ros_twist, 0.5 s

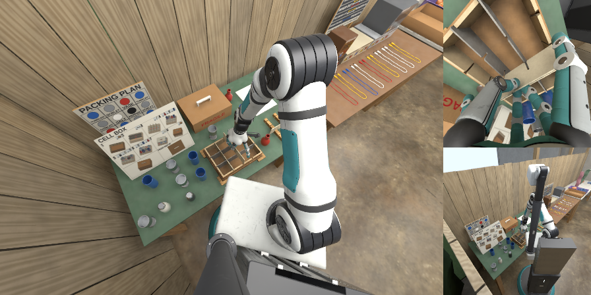R 412 231 127, -11 8 -99, -73 67 13, 1, tips 0 -5 145, 90 -29 145, 6 8 148, -6 8 148, -97 -31 142. Base. Camera 2 203 965, 41 10 -90, 24 -97 0

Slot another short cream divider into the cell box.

twist: {linear: {x: 0.000, y: 0.003, z: -0.009}, angular: {x: 0.00, y: 0.00, z: 0.00}}
gripper: {position: 0.000}
thumb: {thumb_x: 0.000, thumb_y: 0.000, thumb_z: 0.000}
index: {index_x: 0.000, index_y: 0.000, index_z: 0.000}
middle: {middle_x: 0.000, middle_y: 0.000, middle_z: 0.000}
ring: {ring_x: 0.000, ring_y: 0.000, ring_z: 0.000}
little: {little_x: 0.000, little_y: 0.000, little_z: 0.000}
cmd_vel: {linear: {x: 0.000, y: 0.000}, angular: {z: 0.000}}
